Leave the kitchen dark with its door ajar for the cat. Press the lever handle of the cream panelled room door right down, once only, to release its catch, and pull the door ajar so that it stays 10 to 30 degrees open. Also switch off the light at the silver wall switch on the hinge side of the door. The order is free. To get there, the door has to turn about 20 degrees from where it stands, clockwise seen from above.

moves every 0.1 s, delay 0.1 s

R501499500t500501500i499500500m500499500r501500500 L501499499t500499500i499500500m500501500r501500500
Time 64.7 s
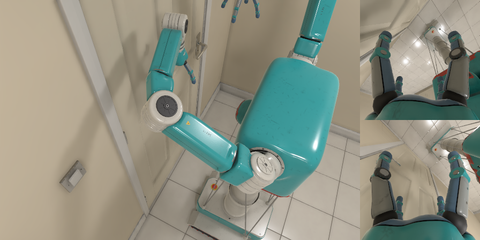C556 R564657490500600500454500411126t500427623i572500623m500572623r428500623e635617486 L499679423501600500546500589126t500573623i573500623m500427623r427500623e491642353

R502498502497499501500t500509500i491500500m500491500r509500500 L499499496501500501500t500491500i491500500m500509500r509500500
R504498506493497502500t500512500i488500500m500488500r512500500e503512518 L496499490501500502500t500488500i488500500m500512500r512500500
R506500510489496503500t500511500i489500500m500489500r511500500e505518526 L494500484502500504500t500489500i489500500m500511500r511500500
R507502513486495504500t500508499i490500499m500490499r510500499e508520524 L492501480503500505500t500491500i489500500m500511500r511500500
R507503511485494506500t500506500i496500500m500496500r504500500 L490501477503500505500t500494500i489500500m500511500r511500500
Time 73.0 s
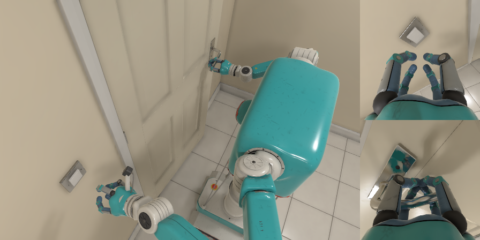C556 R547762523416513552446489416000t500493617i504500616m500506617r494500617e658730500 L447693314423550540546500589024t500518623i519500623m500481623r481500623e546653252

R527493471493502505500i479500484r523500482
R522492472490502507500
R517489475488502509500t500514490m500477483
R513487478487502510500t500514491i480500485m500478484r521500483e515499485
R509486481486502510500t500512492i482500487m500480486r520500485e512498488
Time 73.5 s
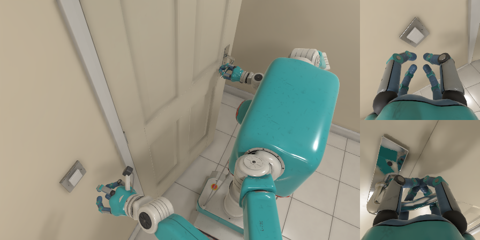C556 R559758509417513554445470422000t500493618i504500617m500506617r495500618e671729490 L448692314423550540546500589024t500518623i519500623m500481623r481500623e546653252

R506485484485501511500t500511493i483500488m500481487r519500486e510499489
R504483488485500512500t500511493i484500489m500482488r518500487
R502482491485500511500t500510494i485500491m500483490r516500489
R501482494485500511500t500509495i487500492m500485491r515500490
R501484497486500510500t500508495i488500492m500486491r514500491
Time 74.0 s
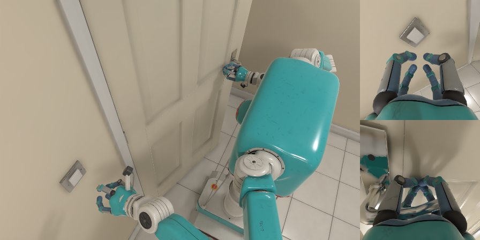C556 R562750502415511552453439436000t500493619i505500618m500506618r494500619e677728484 L448692314423550540546500589024t500518623i519500623m500481623r481500623e546653252

R500490499492500506500t500507496i489500493m500487493r513500492
Rt500506497i491500495m500489494r510500494
Rt500496502i505500503m500503502r497500502
Rt500494504i508500505m500506504r493500504
R501498499t500489503i513500504m500512503r487500503 L498501502
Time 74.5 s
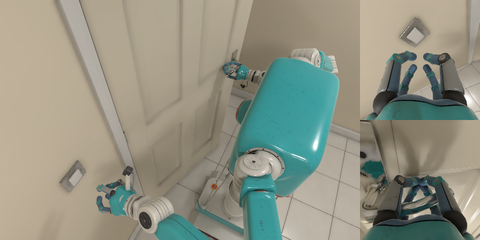C556 R562747501414510551458430443004t500491621i507500619m500508620r493500620e678727483 L448692314423550540546500589024t500518623i519500623m500481623r481500623e546653252

R505498495t500481502i520500503m500518502r481500503 L490508508
R509499491t500476500i525500501m500524501r476500501 L480515515
R514499487500499500500t500474500i528500501m500528501r472500501e513492488 L469517519
R519500484500497500500t500473500i529500500m500529500r470500500e519485485 L464516520
R528501482500493500500t500473500i530500500m500530500r470500500e526473482 L466514519
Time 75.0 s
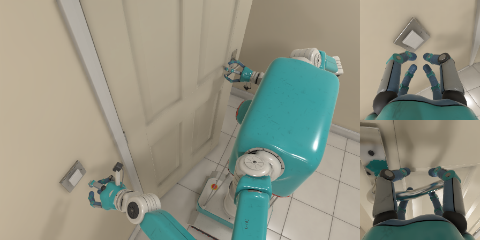C556 R567747496414510550458430442060t500462623i535500624m500535624r465500624e682725479 L437700321423550540546500589024t500518623i519500623m500481623r481500623e534655253

R535502481500489501500t500472499i530500499m500530499r470500499e530461485 L472510516
R538505481500486500500t500477499i525500499m500524499r476500499e524451500 L479505512
R537506484500484499500t500486500m500515499e512445521 L483501509
R533504488500483500500 L487499507499500500500
R526503492500485501500t500499500r498500500 L491498506
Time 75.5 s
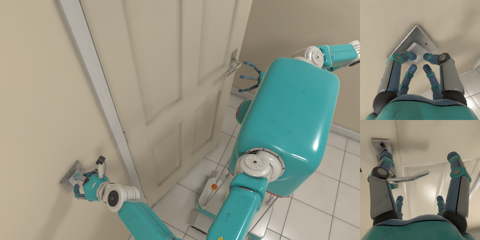C556 R586750487405511528472430434126t500427623i572500623m500572623r428500623e694703478 L423704328423550540546500589024t500518623i518500623m500481623r481500623e517657260

R514501495500491501500 L495498503
R504499498 Li505500503
Li507500504
Li508500504
Li510500504
Li511500505
R498499501 Li512500505
R497499501 Li513500505
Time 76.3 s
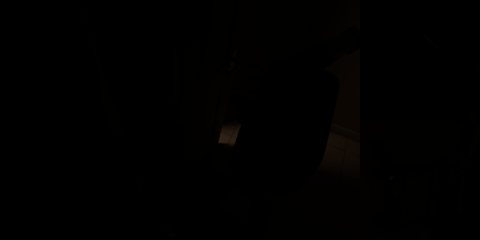C556 R592750485402510517481430431126t500427623i573500623m500572623r427500623e691691487 L422703329423550540546500589024t500518623i513500621m500481623r481500623e515658261

Li514500505
Li515500506
R499499501 Li516500506
Lt500501500i518500506m500499500r499500500
L503500498t500509500i528500504m500491500r491500500
L514500492t500518500i540500502m500483500r482500500
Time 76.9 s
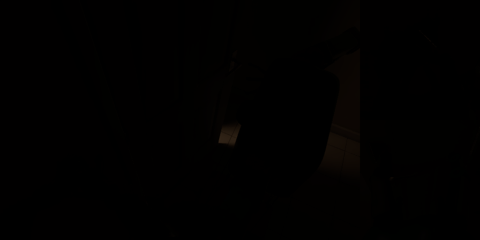C556 R591751485402510517481430431126t500427623i573500623m500572623r427500623e691692487 L423704328423550540546500589024t500519623i515500622m500481623r481500623e515658261

L526494486t500524500i549500497m500475500r475500500
L536486481t500527500i539500494m500472500r472500500
L541480479t500528500i520500497m500470500r471500500
L541480479t500528500i512500500m500470500r470500500
L535483481i507500502m500476499r476500499e546496489
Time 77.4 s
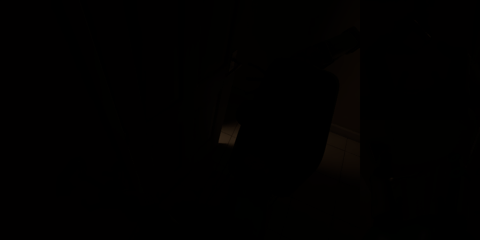C556 R591751485402510517481430431126t500427623i573500623m500572623r427500623e691692488 L440698319423550539546501589095t500555624i567500621m500447624r447500624e532655254

L527487485501500500500t500511500
L517491491t500507499
L507496496
Lt500502499
hold
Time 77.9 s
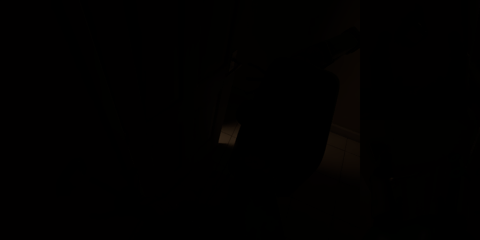C556 R591751485402510517481430431126t500427623i573500623m500572623r427500623e691692487 L450693314423549540546500589126t500573623i573500623m500428623r428500623e549653251

hold
hold
hold
hold
hold
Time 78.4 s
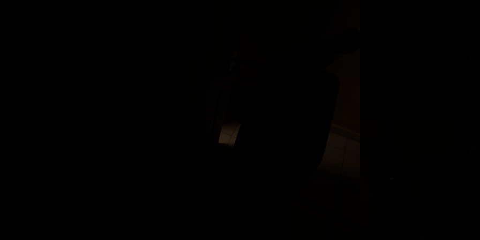C556 R591751485402510517481430431126t500427623i573500623m500572623r427500623e691692487 L450693314423550540546500589126t500573623i573500623m500428623r428500623e549653251

hold
hold
hold
hold
hold
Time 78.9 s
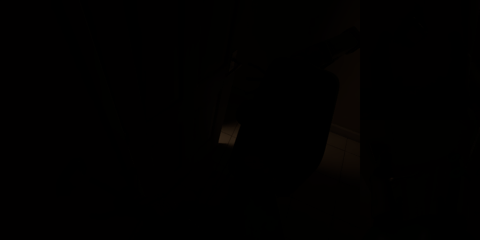C556 R591751485402510517481430431126t500427623i573500623m500572623r427500623e691692487 L450694314423550540546500589126t500573623i573500623m500428623r428500623e549653251

done
